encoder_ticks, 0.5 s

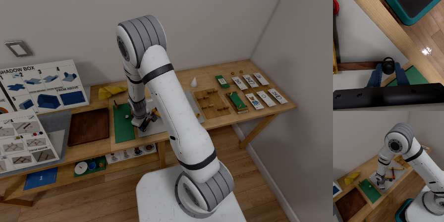R joints -21 42 122 0 15 148, 467 157 51, 1 0 -100, -80 60 0, 28. Torso joints 580. Base. Head -14 53. Camera -4 132 803, 58 -14 -80, -24 -97 0
1808,2529,3436,2051,2223,3731,28,580,0,0,2048,1889,2651

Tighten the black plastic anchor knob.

1808,2530,3435,2052,2223,3695,41,580,0,0,2048,1890,2651
